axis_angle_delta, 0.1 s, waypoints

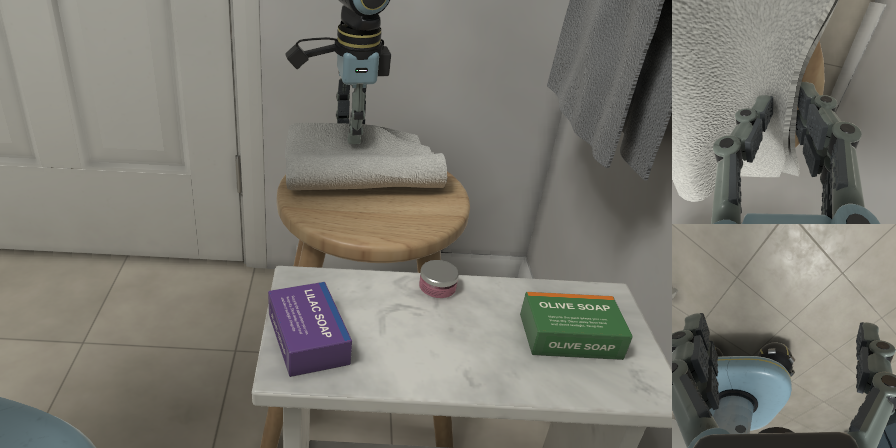R 628 -242 632, -1 0 -100, 0 -100 0, 104. L -13 766 502, -4 3 -100, -82 56 5, 19. Camera 645 97 955, -60 58 -56, 68 73 4

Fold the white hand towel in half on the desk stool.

right position: 0.0 -0.1 0.0; rotation: -0.25 -0.96 -0.10 0.5
left position: -0.6 0.5 0.3; rotation: 0.60 0.80 0.00 2.5; gripper: 4.2
